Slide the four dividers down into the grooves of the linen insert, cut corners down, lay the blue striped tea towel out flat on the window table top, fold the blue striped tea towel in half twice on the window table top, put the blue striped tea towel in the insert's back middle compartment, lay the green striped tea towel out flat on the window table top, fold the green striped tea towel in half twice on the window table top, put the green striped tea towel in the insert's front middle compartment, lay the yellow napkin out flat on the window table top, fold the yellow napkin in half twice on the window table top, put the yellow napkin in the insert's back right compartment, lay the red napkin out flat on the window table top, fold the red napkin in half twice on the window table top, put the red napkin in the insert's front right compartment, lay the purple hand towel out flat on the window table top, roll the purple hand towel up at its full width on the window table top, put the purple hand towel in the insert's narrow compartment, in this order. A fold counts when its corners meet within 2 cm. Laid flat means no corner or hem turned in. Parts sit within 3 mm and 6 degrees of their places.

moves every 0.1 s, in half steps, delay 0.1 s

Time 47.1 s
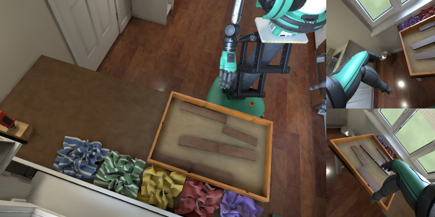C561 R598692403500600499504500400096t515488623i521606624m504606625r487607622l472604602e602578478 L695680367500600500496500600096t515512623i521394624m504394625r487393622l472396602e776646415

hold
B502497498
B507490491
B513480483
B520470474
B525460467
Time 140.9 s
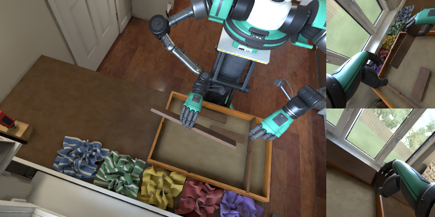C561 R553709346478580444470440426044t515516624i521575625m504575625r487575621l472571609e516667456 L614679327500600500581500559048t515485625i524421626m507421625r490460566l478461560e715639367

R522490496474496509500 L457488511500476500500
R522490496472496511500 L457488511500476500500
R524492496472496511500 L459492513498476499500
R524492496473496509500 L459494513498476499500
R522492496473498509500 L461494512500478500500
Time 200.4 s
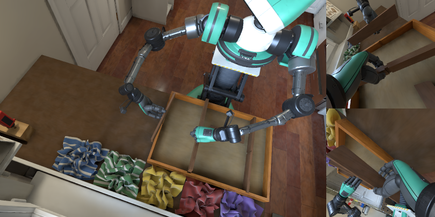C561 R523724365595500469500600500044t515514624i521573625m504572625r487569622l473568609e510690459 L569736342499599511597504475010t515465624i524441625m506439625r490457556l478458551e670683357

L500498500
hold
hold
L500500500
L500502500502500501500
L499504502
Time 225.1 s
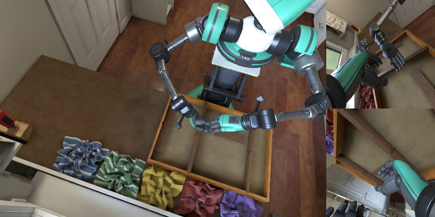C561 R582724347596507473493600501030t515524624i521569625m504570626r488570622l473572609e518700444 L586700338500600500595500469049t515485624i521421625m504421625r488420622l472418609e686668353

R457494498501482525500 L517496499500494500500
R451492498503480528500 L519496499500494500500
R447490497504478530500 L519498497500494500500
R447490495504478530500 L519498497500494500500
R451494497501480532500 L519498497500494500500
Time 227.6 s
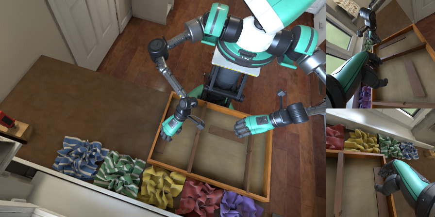C561 R535729338514599503421513440030t515524624i521569625m504570626r488570622l473572609e515682431 L610696336500600500600500497049t515485624i521421625m504421625r488420622l472418609e712666359

R480510490486484527500 L519496497500494500500
R482508491487486523500 L517496499500494500500
R483506493488488520500 L513496499500494500500
R487504496492490514500 L511498499
R492504498495494511500 L506498500
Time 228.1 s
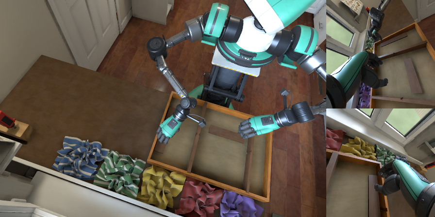C561 R529731335493599492430490430030t515524624i521569625m504570626r488570622l473572609e513683435 L615696335499600500600501502049t515485624i521421625m504421625r488420622l472418609e716666361

L504498501
hold
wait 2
Rt504502500i500504500
Rt527513498i501523500m500512503r499505501l500501500
R500500500500498500500t547534486i503546493m499542502r498525502l496510499
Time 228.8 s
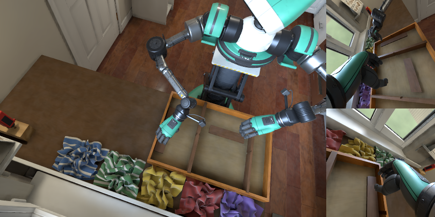C561 R528732335490599490431486428030t516524624i521570625m504570626r488570622l473572609e513683435 L615695335499600500600501502049t515485624i521421625m504421625r488420622l472418609e717666361

Rt545551469i505562475m500560492r496553492l492525495
Rt519559458i504545475m500564474r496562478l489541482
Rt494547463i502521484m501540476r498541479l492537478
Rt487526480i501508492r499517487
Rt493509494i501502498m500503497
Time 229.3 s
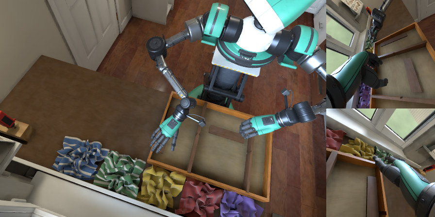C561 R528732335490599490432486428035t567593582i526638602m504647608r483637606l461614594e513683436 L615695335499600500600501502049t515485624i521421625m504421625r488420622l472418609e717666361

Rt497496506i502494506m500479515r500491507l500501500
Rt492489514i502485513m500422518r503446519l502479514
Rt484483516i502474518m501395479r506405493l511434512
Rt477485511m501422443r506415451l516420477
Rt482490505m501471446r501458440l512446453
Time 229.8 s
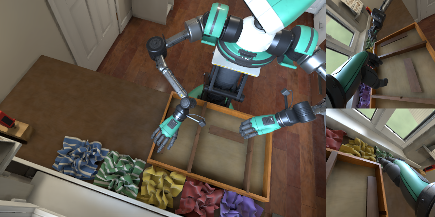C561 R528732335490599490432486428000t550590590i529625613m505569619r488579619l466591604e513683436 L615695335499600500600501502049t515485624i521421625m504421625r488420622l472418609e717666361

Rt491496499i500493503l508483462
Rt497497500i500496502m500501493r501501489l503500484
Rt500496501l501501494
R500506500m500500499r500500499l500501497
R500518500
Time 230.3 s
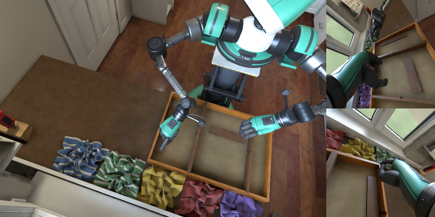C561 R528732335490599490432486428000t532580594i529610621m505541564r490537560l478537556e513683436 L615695335499600500600501502049t515485624i521421625m504421625r488420622l472418609e717666361

R499532502
R499544502
R498550499
R498552499e505512497
R498552499
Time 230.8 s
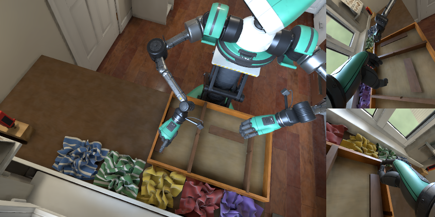C561 R528742335490599491432486428000t533578595i529610621m505540564r490537559l478537555e514686435 L615695335499600500600501502049t515485624i521421625m504421625r488420622l472418609e717666361

R500552500
R502546501
R501536498
R501522498
R498510499
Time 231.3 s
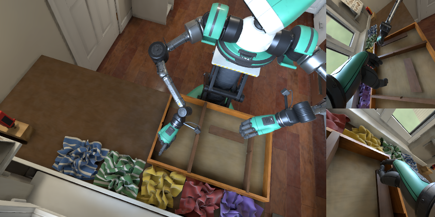C561 R528754334490599491432486428000t533578595i529610621m505540564r490537559l478537555e516690434 L615695335499600500600501502049t515485624i521421625m504421625r488420622l472418609e717666361

hold
hold
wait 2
R502502501
R502506501
R502508501
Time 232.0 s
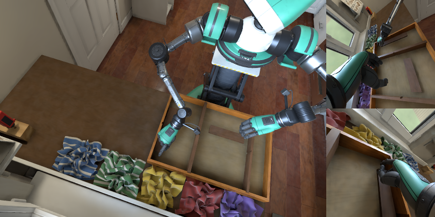C561 R528755334490599490432486428000t533578595i529610621m505540564r490537559l478537555e516691434 L615695335499600500600501502049t515485624i521421625m504421625r488420622l472418609e717666361

R502506501
R502506501
R501506502
R501506502
R500504500
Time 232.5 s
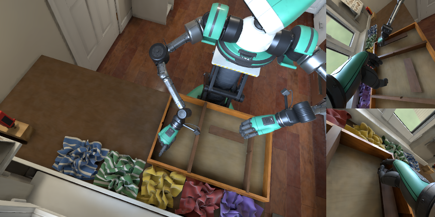C561 R528756334490599490432486428000t533578595i529610621m505540564r490537559l478537555e517691434 L615695335499600500600501502049t515485624i521421625m504421625r488420622l472418609e717666361

R500506500
R502506501
R502506501
R502504501
R501506502
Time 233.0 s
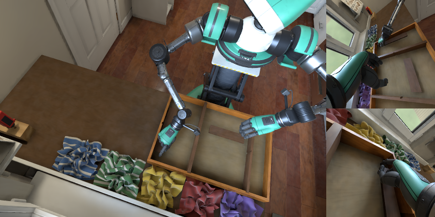C561 R528758334490599490432486428000t533578595i529610621m505540564r490537559l478537555e517692434 L615695335499600500600501502049t515485624i521421625m504421625r488420622l472418609e717666361

R499508502
R500500500500500500500i500498501
hold
hold
Ri500498501
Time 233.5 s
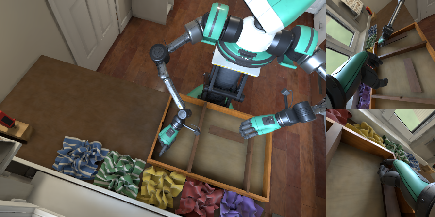C561 R528758335489599490432485428000t533578595i529611621m505540564r490537559l478537555e517692434 L615695335499600500600501502049t515485624i521421625m504421625r488420622l472418609e717666361

Ri500498501
hold
Ri500497501
R497500503
R494498507
R493498509
R497500510
R501500511
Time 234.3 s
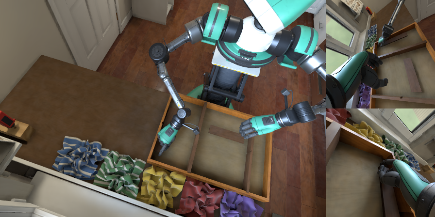C561 R528758335490599490432485428000t533578595i529609622m505540564r490537559l478537555e516692435 L615695335499600500600501502049t515485624i521421625m504421625r488420622l472418609e717666361

R505500512i499498500
R507500510
R508500509i499499500l501500499
R509500507i499498501l501500500
R508500509
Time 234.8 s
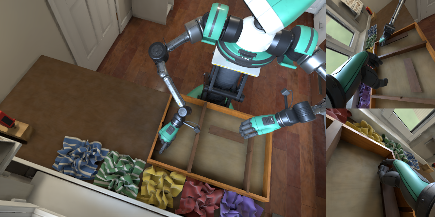C561 R529758338490599490432486428000t533578595i529610621m505540564r490537559l478537554e516692437 L615695335499600500600501502049t515485624i521421625m504421625r488420622l472418609e717666361

R510500509
R509500511i500498501
R507500510
R507500510
R507500510
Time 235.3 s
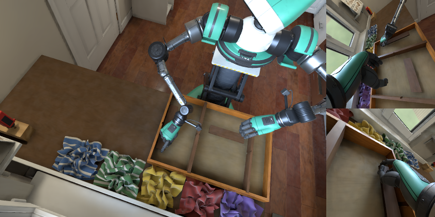C561 R531758340490599490432485428000t533578595i529610621m505540564r490537559l478537555e515692438 L615695335499600500600501502049t515485624i521421625m504421625r488420622l472418609e717666361

R507500510
R507500510
R507500510
R509500511
R509500511
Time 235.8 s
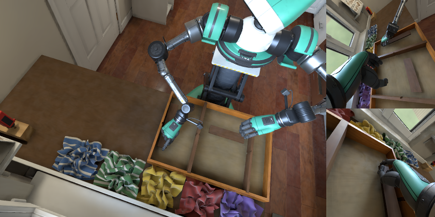C561 R533758343490599490432486428000t533578595i529610621m505540564r490537559l478537555e515692439 L615695335499600500600501502049t515485624i521421625m504421625r488420622l472418609e717666361

R509500511
R508500509
R508500509
R507500510
R507500510
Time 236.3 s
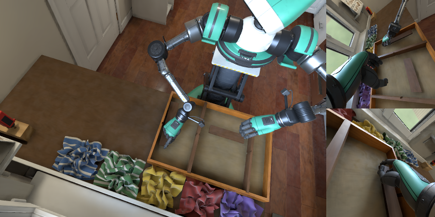C561 R535758345490599490432485428000t533578595i529610621m505540564r490537559l478537555e515692441 L615695335499600500600501502049t515485624i521421625m504421625r488420622l472418609e717666361

R507500510
R507498510
R507498510
R508500509
R508500509
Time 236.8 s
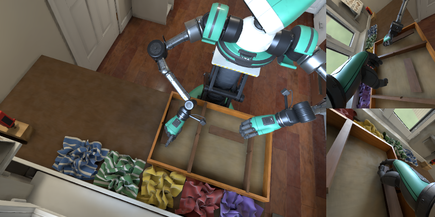C561 R537758348490599490432486428000t533578595i529609622m505540564r490537559l478537555e514692442 L615695335499600500600501502049t515485624i521421625m504421625r488420622l472418609e717666361

R510500509
R510498509
R508498509
R508498509
Ri500499500
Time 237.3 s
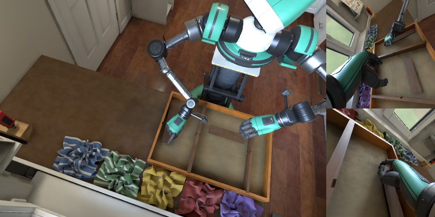C561 R539757350490599490432486428000t533578595i529609622m505540564r490537559l478537555e514693443 L615695335499600500600501502049t515485624i521421625m504421625r488420622l472418609e717666361

R503500503
hold
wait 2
R501498504
R504500507
R507500510i500500501e498494499
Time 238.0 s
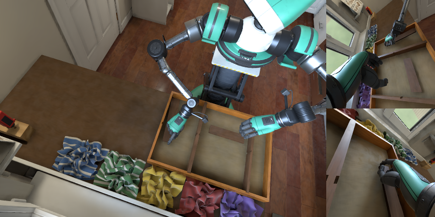C561 R540757351490599490432486428000t533578595i529609621m505540564r490537559l478537555e514693443 L615695335499600500600501502049t515485624i521421625m504421625r488420622l472418609e717666361

R509500511
R510500509
R511502505i500501500
R512500501
R512500501i500498500
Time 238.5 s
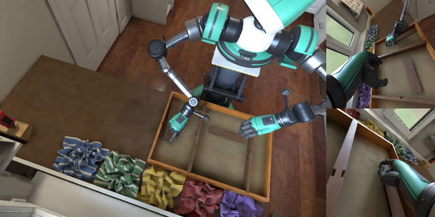C561 R543758353490599490432486428000t533578595i529614620m505540564r490537559l478537555e514693443 L615695335499600500600501502049t515485624i521421625m504421625r488420622l472418609e717666361

R513498499
R513498499
R513498499i499495501
R513498499i498494502
R513498499i498494502
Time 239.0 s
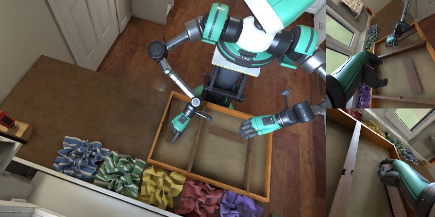C561 R546758352490599490432486428000t533578595i530613620m505540564r490537559l478537555e515694442 L615695335499600500600501502049t515485624i521421625m504421625r488420622l472418609e717666361

R510498501
R511500499i497495502
R513500499
R513500499i497494502
R513498499
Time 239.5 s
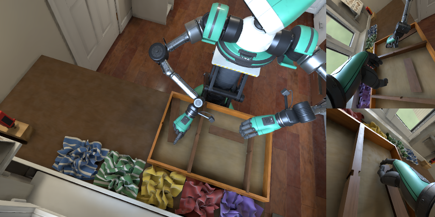C561 R549758351490599490432486428000t533578595i529612620m505540564r490537559l478537555e516695439 L615695335499600500600501502049t515485624i521421625m504421625r488420622l472418609e717666361

R513498499i498494503
R513500499i498493503
R512500501
R512500501i498493502
R515502500
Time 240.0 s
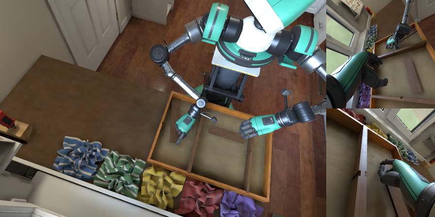C561 R552757351490599490432486428000t533578595i529610621m505540564r490537559l478537555e518696438 L615695335499600500600501502049t515485624i521421625m504421625r488420622l472418609e717666361

R513502499
R512502501
R508500502i498495502
R506500502
hold
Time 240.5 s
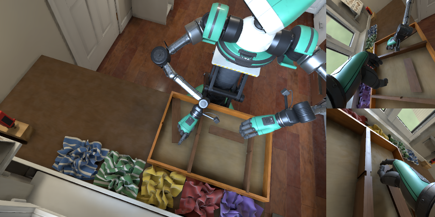C561 R554757350490599490432486428000t533578595i528610621m505540564r490537559l478537555e519697436 L615695335499600500600501502049t515485624i521421625m504421625r488420622l472418609e717666361

hold
Ri499495502
R498496499
R495484496
R493466496
R492448498e488476497
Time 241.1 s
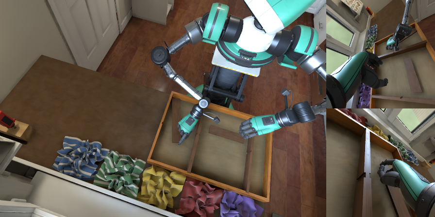C561 R554755350490599490432486428000t533578595i528606623m505540564r490537559l478537555e519697436 L615695335499600500600501502049t515485624i521421625m504421625r488420622l472418609e717666361

R493442502501496498500i501503499
R492446506502484499500i502505498
R493458509505476497500
R493468510507472498500
R495476511507472496500
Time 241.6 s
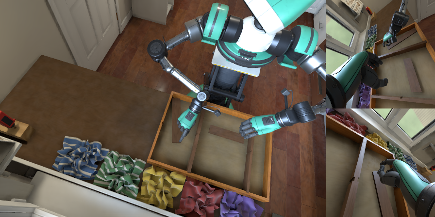C561 R552743351492599491441488420000t533578595i529609622m505540564r490537559l478537555e514690439 L615695335499600500600501502049t515485624i521421625m504421625r488420622l472418609e717666361

R493478510505472495500
R493478510505472497500
R490478512505470497500
R493478510505470495500
R493478510505472495500
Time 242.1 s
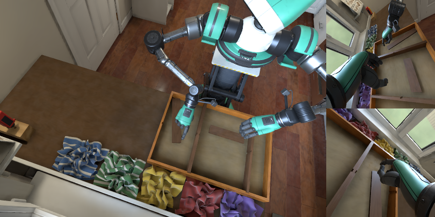C561 R551737354496600495464494407000t533578595i529610621m505540564r490537559l478537555e510684447 L615695335499600500600501502049t515485624i521421625m504421625r488420622l472418609e717666361

R493478509505474497500
R493482509505478497500
R496486507505482497500
R498490506502488499500
R499492504502494499500
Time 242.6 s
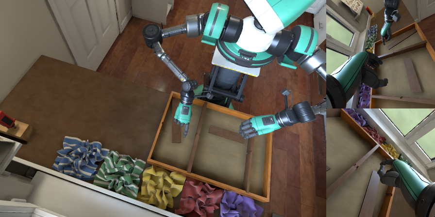C561 R550733356500600499483499401000t533578595i529610621m505540564r490537559l478537555e507678453 L615695335499600500600501502049t515485624i521421625m504421625r488420622l472418609e717666361

hold
R498500499500498500500
hold
R499500502500500500500
Rt500499502i499500500
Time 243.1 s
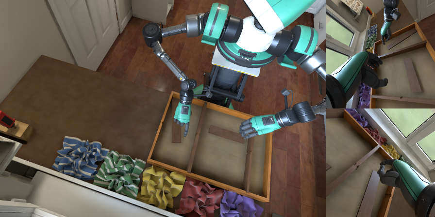C561 R549732356500600500485499401000t533578595i529610621m505540564r490537559l478537555e507678454 L615695335499600500600501502049t515485624i521421625m504421625r488420622l472418609e717666361

Rt499485515i498499501m500498512
Rt493453530i497498502m500510540r500501501l500500501
Rt487427527i496497502m500541556r501501503
Rt486431512i497497502m502564544r500502506l500501504
Rt489455498m501554518l501501503
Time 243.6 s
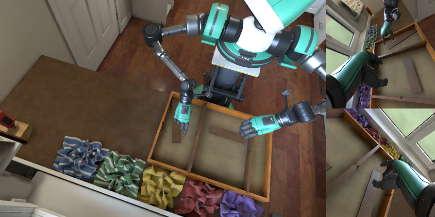C561 R549732357500600500485500401051t524520628i525608623m506564617r490538561l478537556e507678454 L615695335499600500600501502049t515485624i521421625m504421625r488420622l472418609e717666361

Rt494479496m500528502r500502504l501501503
Rm500510499r500501501
Rm500503500r500501501l500501501
hold
R500500500500498500500t500506501i500494501m500494500
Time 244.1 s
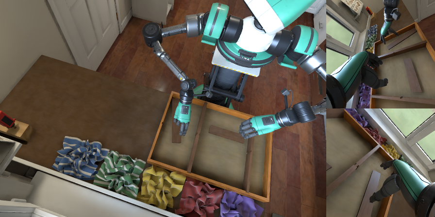C561 R549732357500600500485500401096t515488623i524606624m506606625r490540566l479539559e507678454 L615695335499600500600501502049t515485624i521421625m504421625r488420622l472418609e717666361

R499500504500492500500t500511501i500489501m500488500
R496500505500484500500t499515501i500487501m500488500
R496500507500478500500t499512500i500488500m500488500
R495500509500472500500t500505500i500497500m500498500
R495500511500468500500t501516500i499492500m500492499r500500498l501500498
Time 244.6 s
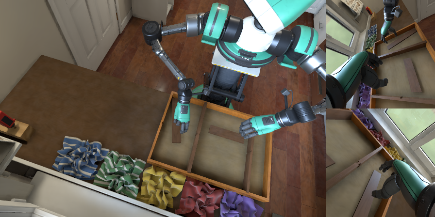C561 R549733358500600500497500400070t515505624i524589626m506590625r490541566l478539560e507677456 L615695335499600500600501502049t515485624i521421625m504421625r488420622l472418609e717666361

R492500512500464500500t500502500i499500500m500499500r500499500l501500500
R492500512500464500500t500509500i500495500m500495500r500500499l500500499
R494500513500464500500t500494500i500501500m500500501r500500501l500500501
R494500513501464498500
R494500513501464498500t500494500m500501500
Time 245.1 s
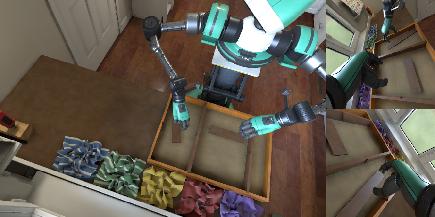C561 R547733361499600500529500404061t515511625i523586626m506587626r490540566l479539559e506674460 L615695335499600500600501502049t515485624i521421625m504421625r488420622l472418609e717666361

R492502512498464499500
R494502513498464499500
R493500510500464500500e499492498
R493500510500462500500
R493500510500462500500
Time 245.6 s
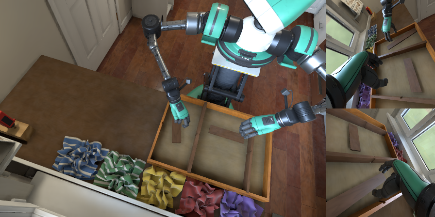C561 R546733364500600499558499419065t515507625i523587626m506587625r490540566l479539560e506673462 L615695335499600500600501502049t515485624i521421625m504421625r488420622l472418609e717666361

R496502513500464500500
R497502512500464500500
R497504510500464500500
R498508508500464500500
R498512508500464500500
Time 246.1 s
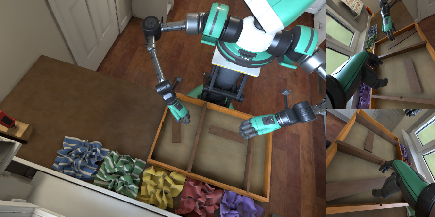C561 R545734367500600499581499442065t515507625i523587626m506587625r490540566l479539560e506674460 L615695335499600500600501502049t515485624i521421625m504421625r488420622l472418609e717666361

R498512506502464501500
R498512506502464501500
R498512506500464500500
R498512506500464500500
R498512506500464500500
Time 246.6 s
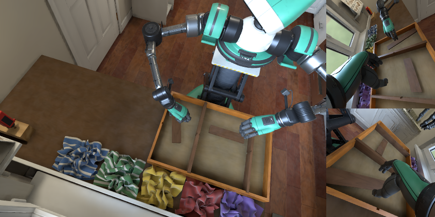C561 R544737369501600499596499471065t515507625i523587626m506587625r490540566l479539560e507677454 L615695335499600500600501502049t515485624i521421625m504421625r488420622l472418609e717666361

R501514504500466500500
R501516504500472500500
R499520502502480501500
R499524502500488500500
R500520500500496500500
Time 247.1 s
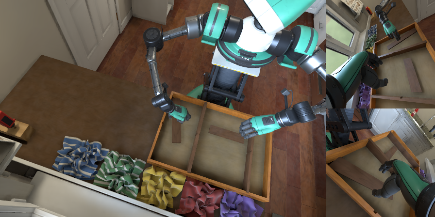C561 R544742370501600500600499496065t515507625i523587626m506587625r490540566l479539560e508680448 L615695335499600500600501502049t515485624i521421625m504421625r488420622l472418609e717666361

hold
R500500500
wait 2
R500502500
R499506502
R499508502
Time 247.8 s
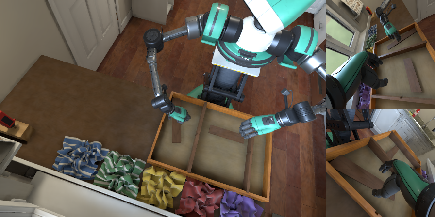C561 R544744370501600500600499496065t515507625i523587626m506587625r490540566l479539560e509681447 L615695335499600500600501502049t515485624i521421625m504421625r488420622l472418609e717666361

R499510504
R501512502e500496500
R501512502
R501510502
R501512502
